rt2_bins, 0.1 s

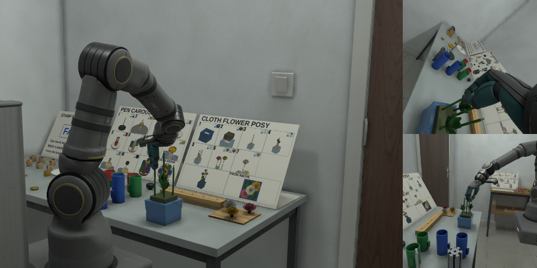R 455 160 170, 16 16 -97, 49 85 22, 0, tips 14 36 103, 14 48 105, 4 46 106. Base. Camera -529 -756 491, 79 59 -16, 61 -80 2

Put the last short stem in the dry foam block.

0 128 128 127 128 128 128 254 128 128 128 128 128 128 128 128 128 128 128 128
